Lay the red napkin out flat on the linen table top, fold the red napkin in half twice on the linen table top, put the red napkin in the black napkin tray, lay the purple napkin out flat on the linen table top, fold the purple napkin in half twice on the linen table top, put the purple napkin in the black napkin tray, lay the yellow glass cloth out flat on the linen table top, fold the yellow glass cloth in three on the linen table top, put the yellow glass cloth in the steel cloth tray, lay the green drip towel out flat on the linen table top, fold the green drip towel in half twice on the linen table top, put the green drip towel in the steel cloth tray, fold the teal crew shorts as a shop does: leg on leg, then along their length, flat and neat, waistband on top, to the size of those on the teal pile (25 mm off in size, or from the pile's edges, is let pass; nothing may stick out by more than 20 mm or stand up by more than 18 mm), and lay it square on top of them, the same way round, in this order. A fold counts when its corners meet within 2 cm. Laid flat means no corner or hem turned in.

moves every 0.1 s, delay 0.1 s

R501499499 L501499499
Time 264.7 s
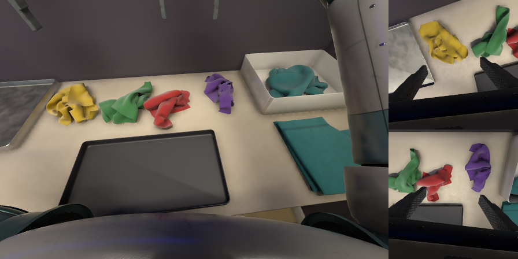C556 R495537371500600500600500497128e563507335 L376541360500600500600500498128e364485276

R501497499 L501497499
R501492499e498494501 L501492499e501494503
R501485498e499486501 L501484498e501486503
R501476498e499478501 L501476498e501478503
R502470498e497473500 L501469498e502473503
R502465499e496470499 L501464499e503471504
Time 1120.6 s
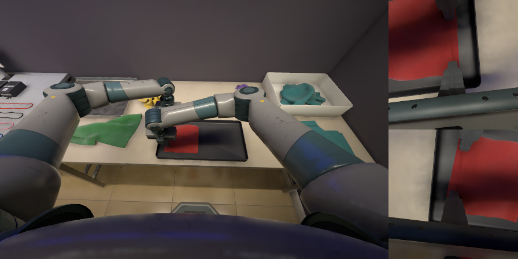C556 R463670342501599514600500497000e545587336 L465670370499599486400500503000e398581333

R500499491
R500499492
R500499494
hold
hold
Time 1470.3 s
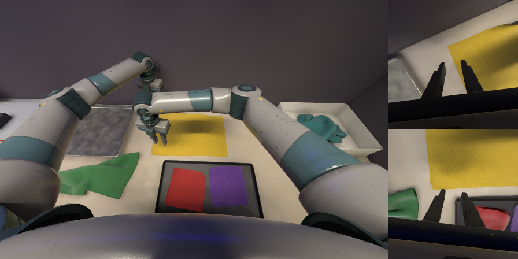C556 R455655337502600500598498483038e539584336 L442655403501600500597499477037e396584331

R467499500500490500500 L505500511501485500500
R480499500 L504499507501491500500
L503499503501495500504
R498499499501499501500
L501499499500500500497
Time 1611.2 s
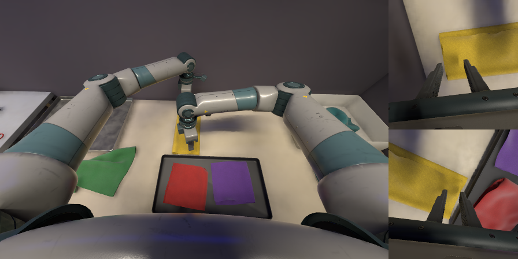C556 R494655332502600495526494404030e577582337 L489654398500600500496500400051e425579342

R517505491496479499497
R515504493497482499500
R511503494498486499500
R507501496
R503500497499496500500
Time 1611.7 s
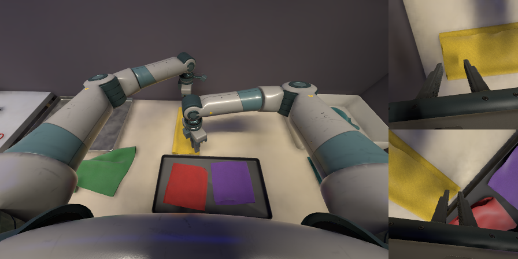C556 R501657329505599491551490414020e581581337 L489654398500600500496500400051e425579342

hold
hold
hold
R500506499
R499512499
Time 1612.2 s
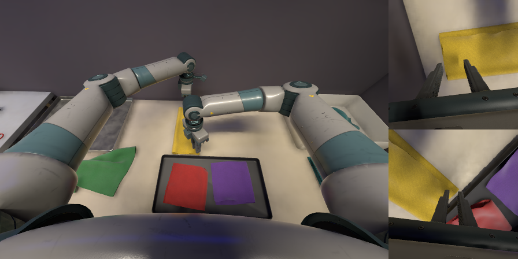C556 R502657329506599490554489416020e582581336 L489654398500600500496500400051e425579342

R499517499
R498517499
R499512499
hold
hold
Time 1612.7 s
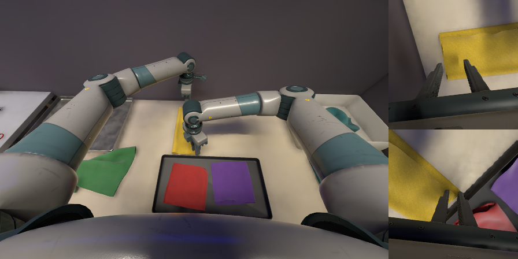C556 R501663328506599490554489416020e581585336 L489654398500600500496500400051e425579342

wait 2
R500499500500500500496
R499499500500500500492
R499499501
R498500501501500500497
R498500501
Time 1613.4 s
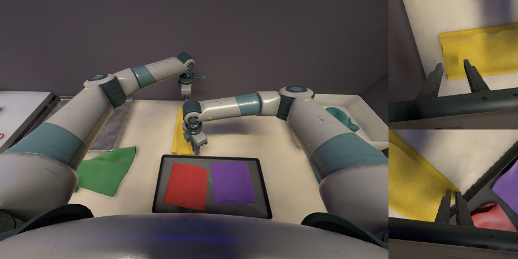C556 R501663329506599490554489416012e581585336 L489654398500600500496500400051e425579342

R498500501500500500495
R498500502
R498500503
hold
R499499501
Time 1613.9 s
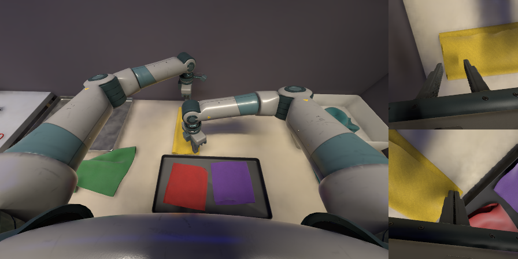C556 R500664330506599490554489416002e580585336 L489654398500600500496500400051e425579342

hold
hold
hold
R500495500502500501500
R498490501504500502500
R495483507508500504500
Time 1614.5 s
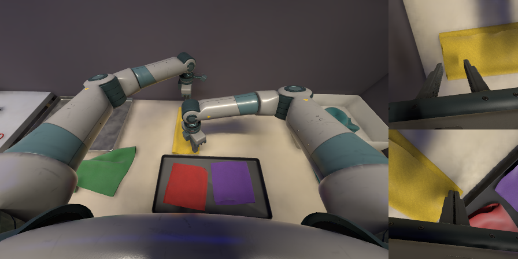C556 R500663330505599491554490416002e580585336 L489654398500600500496500400051e425579342

R492480512510500506500
R488483518513500508500
R485490523515500509500e507494500
R484500525516500510500
R484508524516500510500
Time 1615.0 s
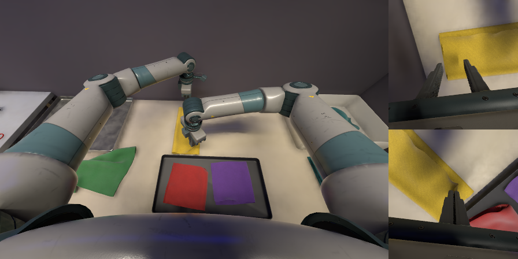C556 R495658337496600507554509416002e582582336 L489654398500600500496500400051e425579342

R487515520514500510500
R490518515512500508500
R493515509509500506500
R496510505506500504500
R498505502
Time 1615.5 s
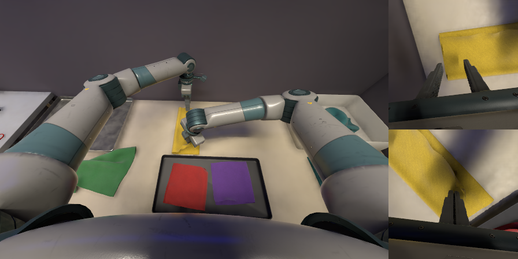C556 R491664344484596524552529419002e584587334 L489654398500600500496500400051e425579342

hold
hold
hold
R501497498499500499500
R502492496497500498500
R504487492493500496500
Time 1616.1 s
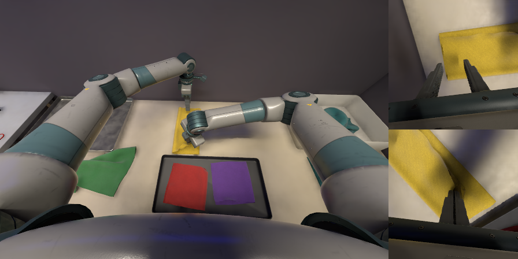C556 R490664345483595526551531420002e585588333 L489654399500600500496500400051e425579342

R507482488491500494500
R511482484489500493500
R513484480488499492500
R516490477487499492500
R517496476488500492500
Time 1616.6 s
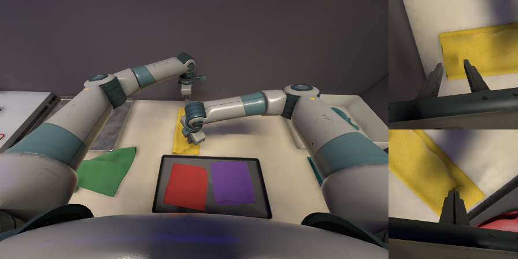C556 R494658340491599514553517417002e584583336 L489654398500600500496500400051e425579342

R517503477489500493500
R515508478490500493500
R512512482491500494500
R508512487493500496500
R505511492496500497500
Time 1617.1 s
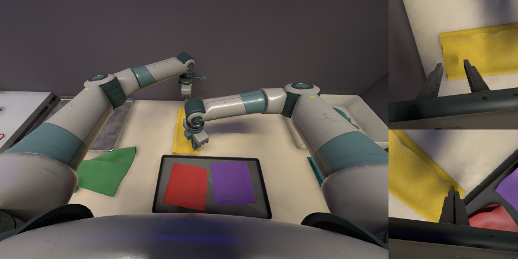C556 R500660332501600499554498416002e583582336 L489654398500600500496500400051e425579342

R503509496497500498500
R501506497
hold
hold
hold
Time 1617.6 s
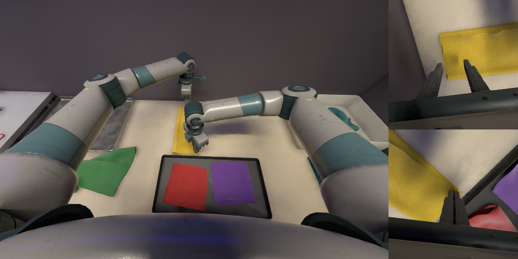C556 R501663330504600494554493416002e583584335 L489654398500600500496500400051e425579342

R501499498500500500514
R502498497500500500513
R502495497
R501491497501500500505
R500487499
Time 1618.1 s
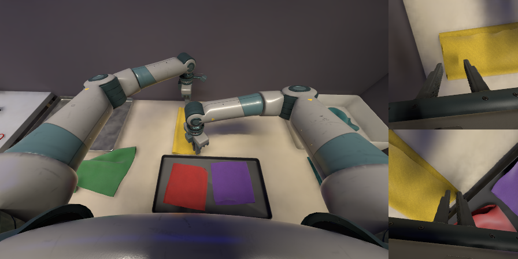C556 R502663329504600494554493416015e583584335 L489654398500600500496500400051e425579342

R498484500501500501507
R495482502501500501500
R491482503502500501504
R490484503502500501500
R491487503502500501500
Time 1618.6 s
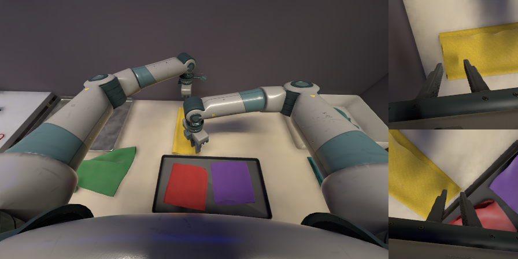C556 R500656330503600496554495416031e583581336 L489654398500600500496500400051e425579342

hold
hold
hold
hold
R498499500500503500505
R496499501500507500506
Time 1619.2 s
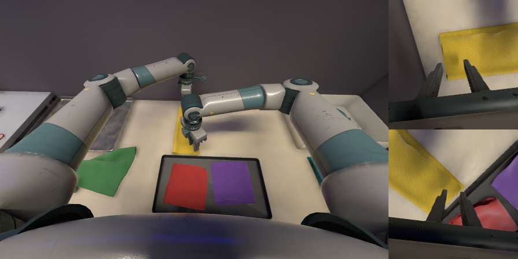C556 R498654331502600497554497416031e581579337 L489654398500600500496500400051e425579342

R492499503501513500500
R490499504501517500504
R488499504501520500500
R487498504501521501504
R487498505502521501500
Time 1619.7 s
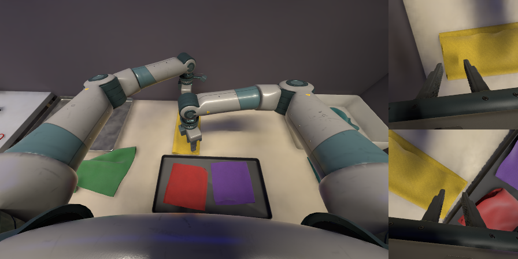C556 R495654332501600498536497407045e578581337 L489654398500600500496500400051e425579342

R487498505502521501504
R487498504502521500500
R488499504501521500500
R490499504501518500500
R492499503501514501500
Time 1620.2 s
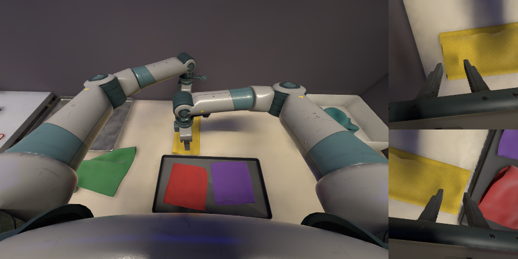C556 R490653335500600499506499400049e574583337 L489654398500600500496500400051e425579342

R495499501
R498499500501504500506
hold
R500499499500500500497
R500499499500500500500
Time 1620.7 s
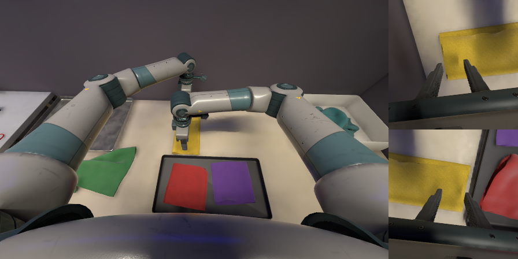C556 R488653335500600500496500400055e572584337 L489654398500600500496500400051e425579342

hold
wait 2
L502508500499500500504
L503517502498500500500
L504526503497500500500
L504529504
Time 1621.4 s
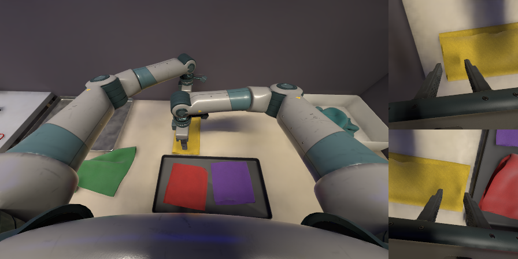C556 R488653335500600500496500400051e572584338 L490656399500600499496499400055e427580342

L503525503
L502518501499500500500
L500510500
L500505499500500500503
hold
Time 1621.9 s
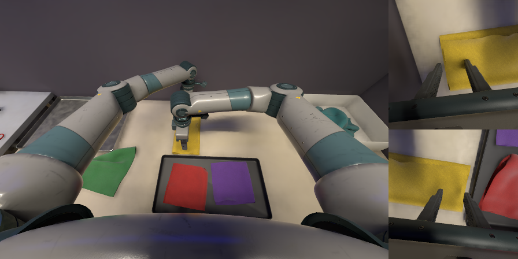C556 R488653335500600500496500400051e572584337 L491666400500600496496496400055e433585341

L500501498501500501497
L500501498
hold
hold
hold
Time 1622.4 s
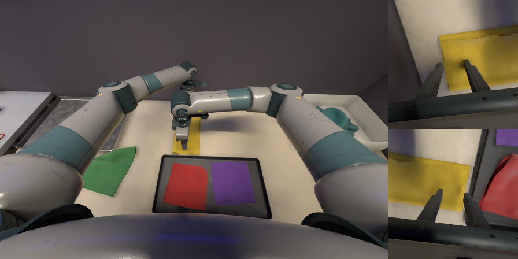C556 R488653335500600500496500400051e572584338 L491666400500600497496497400053e433585341

hold
L500501498500500500494
L500501498500500500487
L500501497
L500501495501500500490
L500501494501500500490
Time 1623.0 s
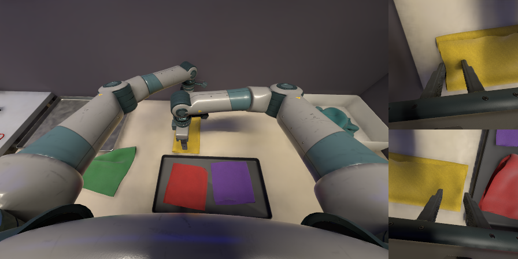C556 R488653335500600500496500400051e572584338 L491666400500600496496496400032e433585341

L499501494501500500495
L499501493
L499501493500500500493
L499501493
L499501494500500500493
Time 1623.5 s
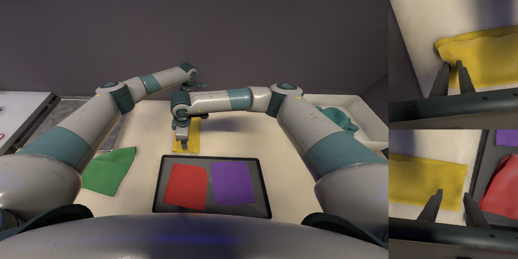C556 R488653335500600500496500400051e572584338 L491666398500600497496497400020e431585341

L499501493
L499501494500500500494
L500501493
L500501493500500500494
L499502493500500500494
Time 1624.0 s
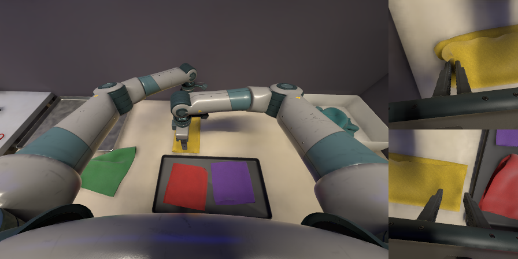C556 R488653335500600500496500400051e572584338 L491666396500600497496497400010e429586340

L499502493500500500495
L499502494499500500495
L499502495499500500495
hold
hold
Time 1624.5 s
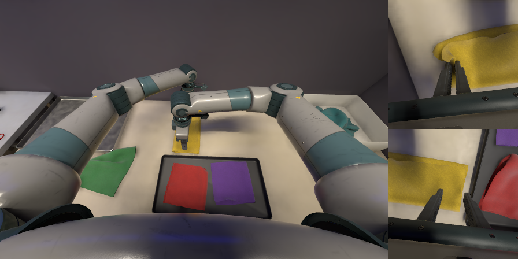C556 R488653335500600500496500400051e572584338 L491666395500600497496497400010e428586340

hold
R500502499 L499501498
R500504500501500500504 L499499498
R500508500502500500500 L499497498
R500510500503500500500 L499496499
R500511500502500500497 L500495501
R500511500502500500500 L500495502
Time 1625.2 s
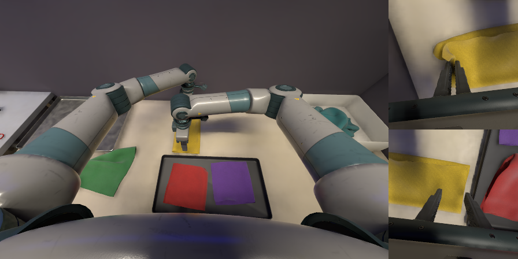C556 R488656335500600502496502400055e572585337 L490665394500600496496496400009e428586340

R501512500 L500496505
R501512499 L500498508
R501510499 L500498508
R500507500 L501499507
hold
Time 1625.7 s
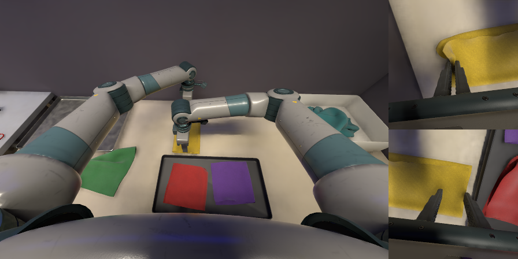C556 R488661336500600503496503400052e572588336 L490664397500600496496496400009e430585340

R500501499
L500499500
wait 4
L501499499
hold
hold
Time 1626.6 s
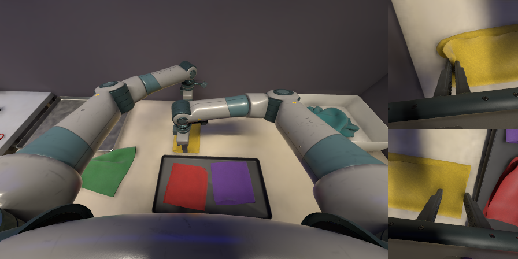C556 R488662336500600503496503400052e572589336 L491664398500600496496496400009e431585341

hold
L500497502504500500500
L500495505508500500500
L500494508511500500500e488496500
L501494508511500499500
L501495506508500499500
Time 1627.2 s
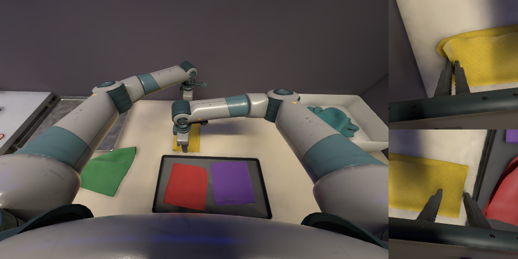C556 R488662336500600503496503400052e572589336 L491663400500600503496503400008e428584340

hold
hold
L500499499501500500500
L500499499
hold
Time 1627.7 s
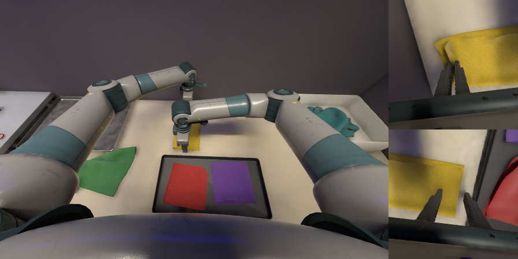C556 R488662336500600503496503400052e572588336 L491662402501599510496510401008e425584340

R500503500 L500499498
R500509501 L500500496
R500513501501500500500 L500501494
R501513501 L500501494
R501509500
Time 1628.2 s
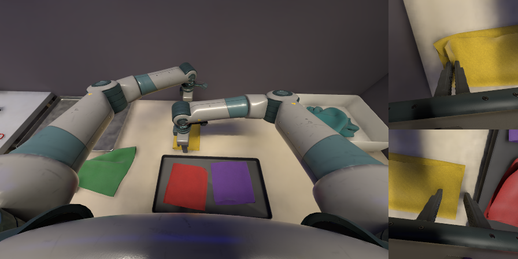C556 R488664336500600503496503400052e572590335 L491663401501599511496511401008e425584340

hold
hold
L500499499
hold
hold
R501502499500500500493
